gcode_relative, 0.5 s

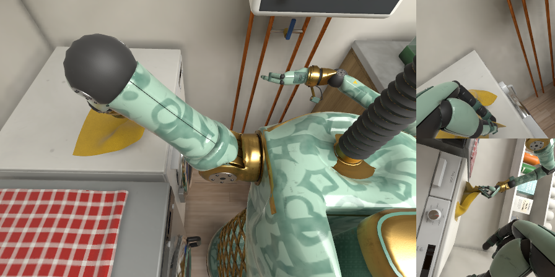R 469 8 949, 64 64 -42, -52 77 38, 28, tips 13 11 104, 13 68 106, 5 37 62. L 277 377 946, -5 -23 -97, -99 -9 7, 0, tips 10 -34 105, 14 -42 105, 5 -38 53. Camera -115 217 1439, 56 -1 -83, 1 -100 2

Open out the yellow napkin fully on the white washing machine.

T1 G91 G1 X0.1 Y-0.2 Z0.0 A0.0 B0.0 C0.0 S28.7
T2 G91 G1 X-32.1 Y-20.7 Z-17.5 A1.6 B3.7 C-1.3 S0.0
